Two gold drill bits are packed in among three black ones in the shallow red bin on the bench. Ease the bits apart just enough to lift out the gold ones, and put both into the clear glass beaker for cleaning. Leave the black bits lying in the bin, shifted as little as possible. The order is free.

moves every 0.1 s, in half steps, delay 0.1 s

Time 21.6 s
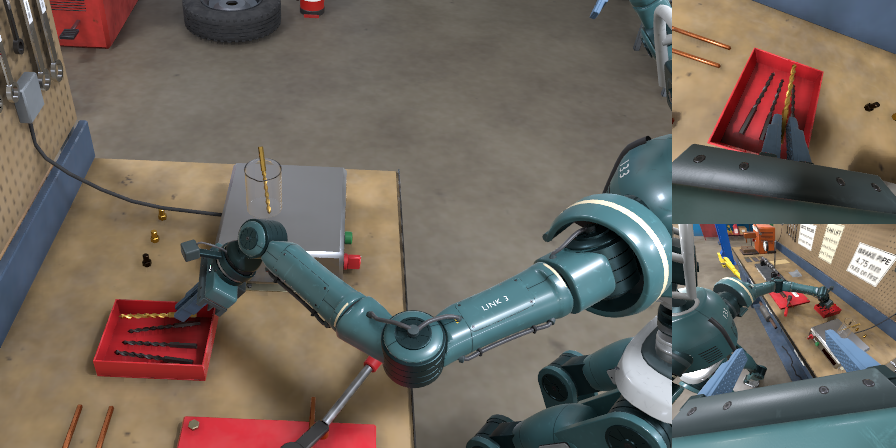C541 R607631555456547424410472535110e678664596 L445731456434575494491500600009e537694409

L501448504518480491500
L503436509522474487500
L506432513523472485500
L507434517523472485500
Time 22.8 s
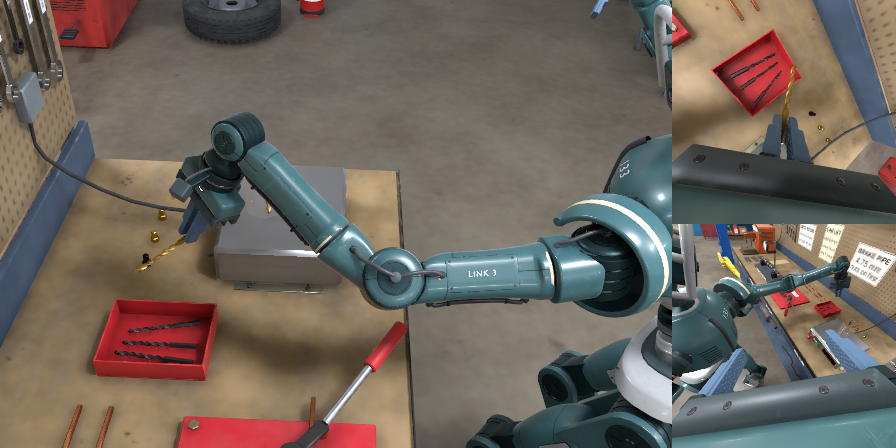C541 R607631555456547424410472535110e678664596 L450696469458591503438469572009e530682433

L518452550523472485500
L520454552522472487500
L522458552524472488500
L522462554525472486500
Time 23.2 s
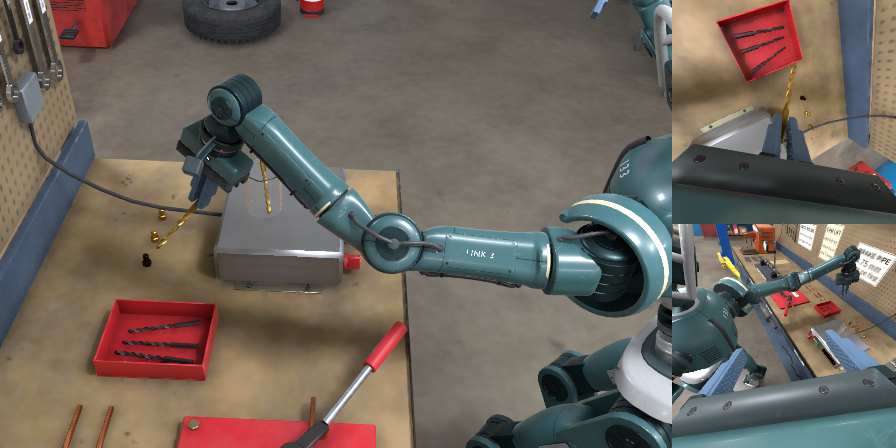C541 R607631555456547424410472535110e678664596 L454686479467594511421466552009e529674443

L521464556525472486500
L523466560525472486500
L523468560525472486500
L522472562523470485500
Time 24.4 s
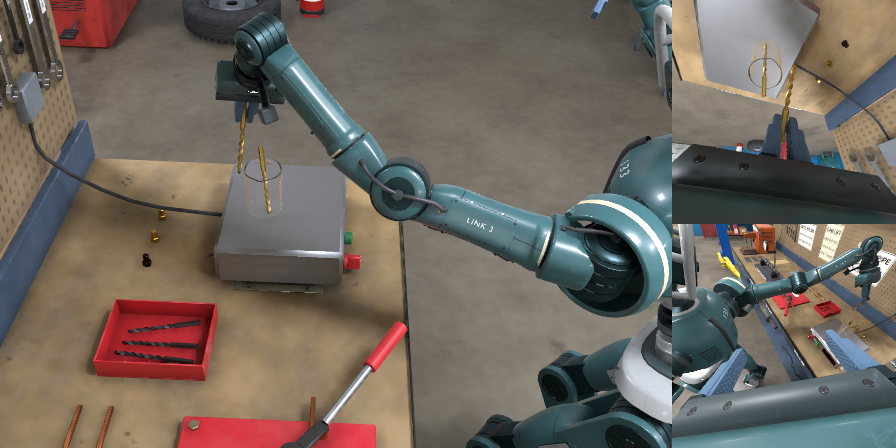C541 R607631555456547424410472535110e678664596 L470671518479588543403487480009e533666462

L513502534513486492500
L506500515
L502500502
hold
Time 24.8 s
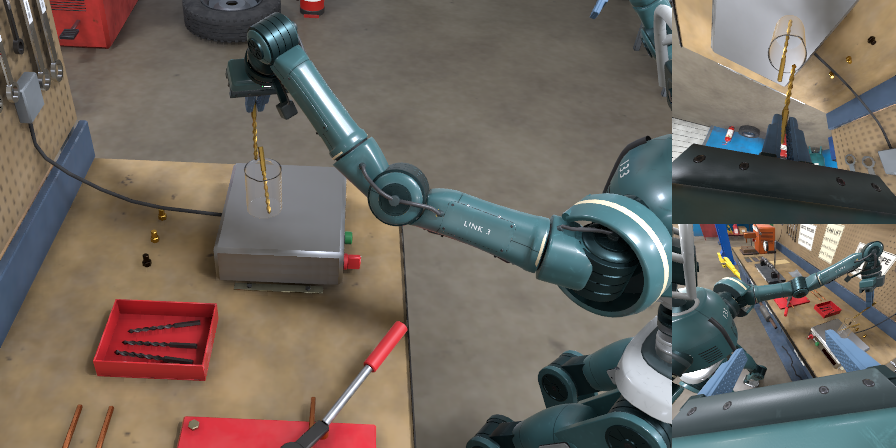C541 R607631556456547424410472535110e678664596 L473671526479584549405495468009e533670464

hold
L500524498
L501548496
L499566494
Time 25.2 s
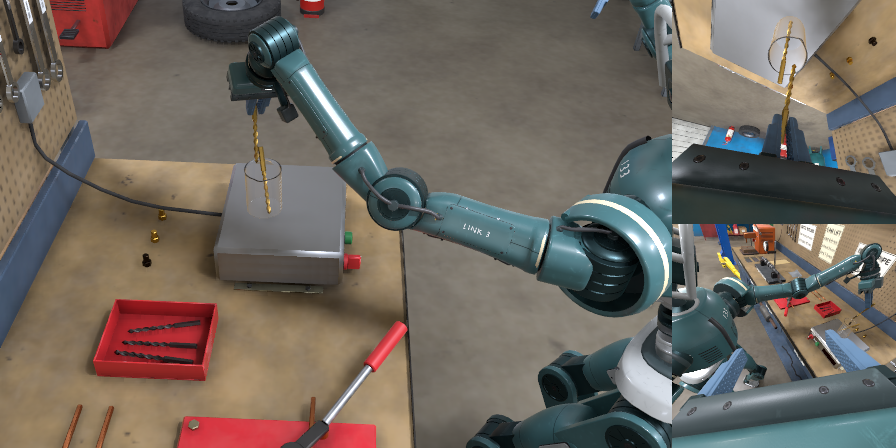C541 R607631556456547424411472535110e678664596 L473674526479584549405495469009e533672464

L501570492e493566481
L502572490
L502572490
L501562492
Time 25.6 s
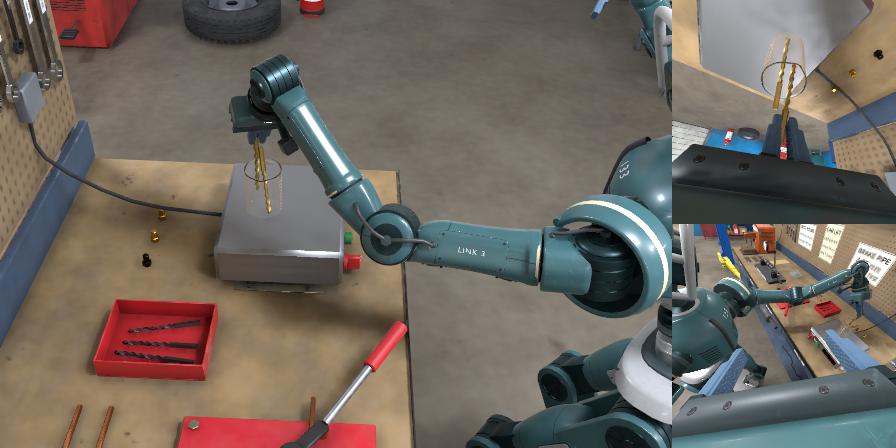C541 R607631556456547424410472535110e678664595 L473689524479584549405495468009e531686459

L503552494
L501536496
L500524498
L500510500
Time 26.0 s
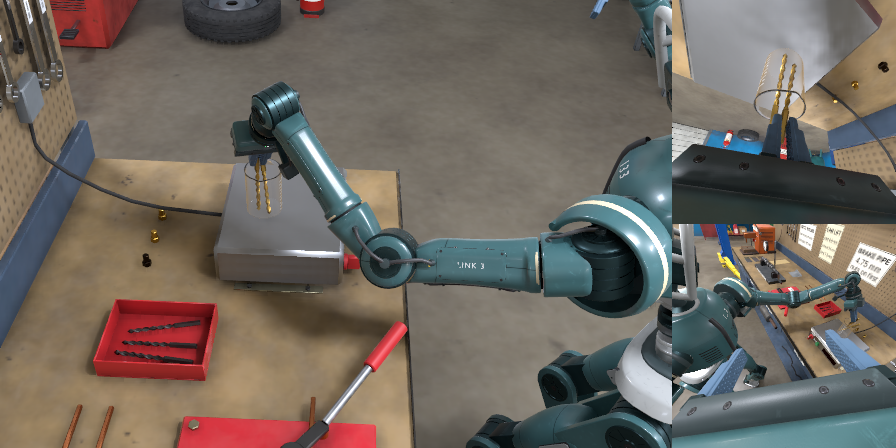C541 R607631555456547424410472535110e678664595 L473699523479584549405495468009e532694455

L500502500500500500514
L500500500500500500504
hold
hold
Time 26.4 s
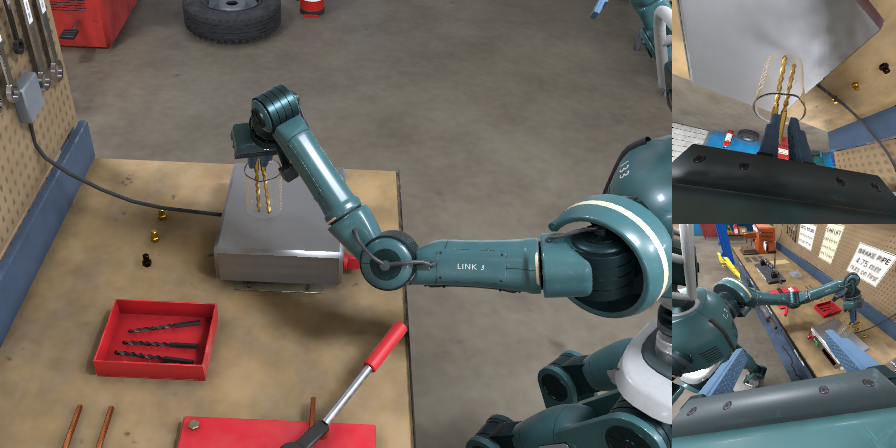C541 R607631555456547424410472535110e678664595 L473699523479584550405495469013e532695454

hold
hold
L506482489504500501500
L510464475508500501518
L515446458512500500500
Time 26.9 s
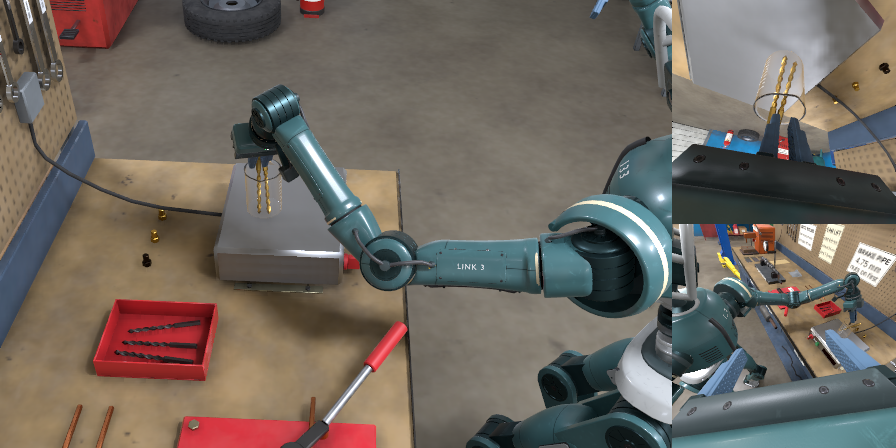C541 R607631555456547424410472535110e678664595 L473699523479584550405495469013e532695454

L518438448514500500539
L519434442514500500500
L519440442514502500534
L516452450512502500500
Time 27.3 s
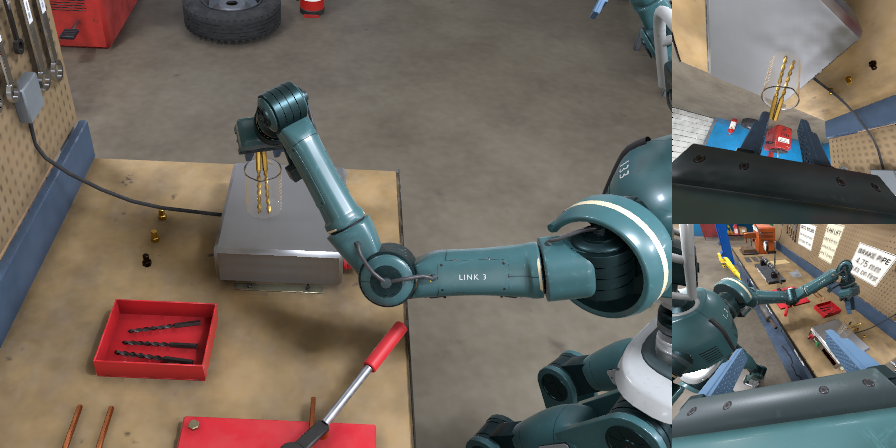C541 R607631555456547423410472535110e678664595 L477686512478579558405498468045e531695445

L510468463508500499500e501502482
L505484481504500499500
hold
L500500500
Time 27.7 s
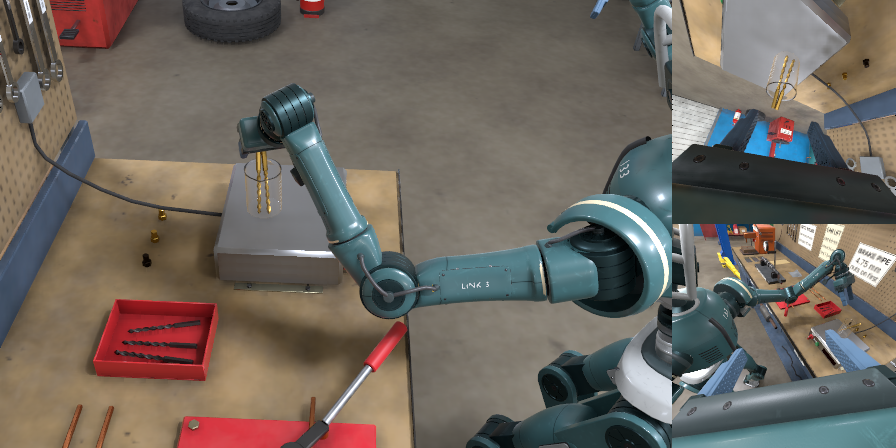C541 R607631555456547423410472535110e678664595 L479678504479574563405500468070e530695441

hold
hold
hold
hold
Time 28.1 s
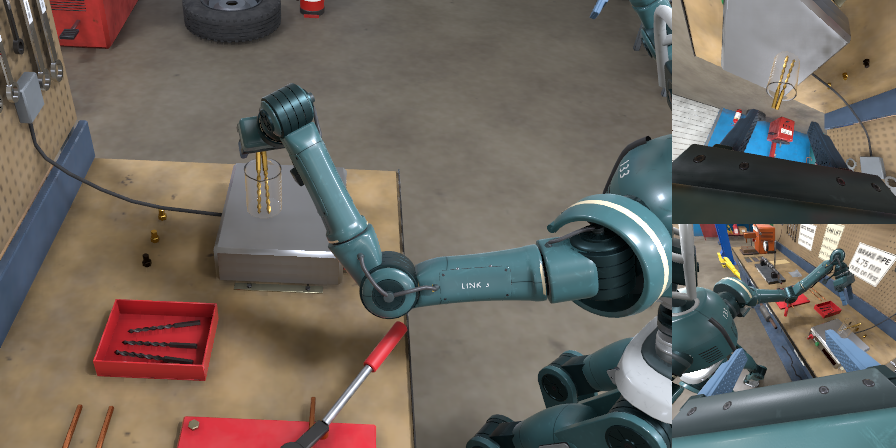C541 R607631555456547424410472535110e678664595 L479678504479575563405500468070e530695441

hold
hold
hold
hold
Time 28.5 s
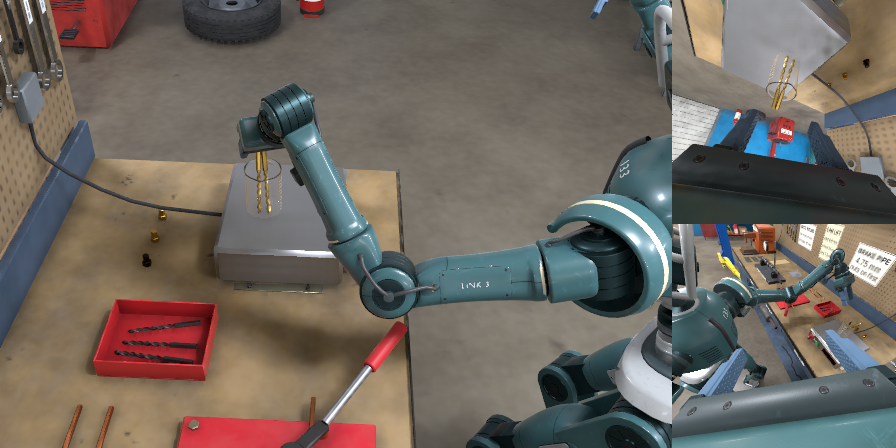C541 R607631555456547424410472535110e678664595 L479679504479575563405500468070e530695441

done
